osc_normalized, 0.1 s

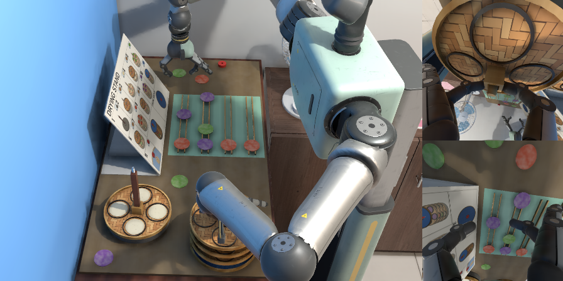R 386 -536 142, 0 1 -100, -100 -3 0, 57, tips 0 -39 135, 23 97 134, 0 37 136, -23 102 129. L 337 99 145, -28 -44 -86, 94 -29 -16, 27, tips 0 25 129, 23 -100 132, 0 -20 130, -23 -102 129. Camera 559 983 1332, -13 -69 -71, -99 16 2

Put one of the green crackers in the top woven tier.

[-0.014, -0.147, -0.056, 0.007, 0.001, 0.072, 0.09, 0.000, 0.000, 0.000, 0.000, 0.000, 0.000, 0.000, 0.000, 0.000, 0.000, 0.000, 0.000, 0.002, 0.000, 0.008, 0.000, 0.000, 0.000, 0.83, 0.000, -0.010, -0.002, 0.000, 0.021, 0.014, 0.000, 0.000, 0.000, 0.000, 0.000, 0.000]
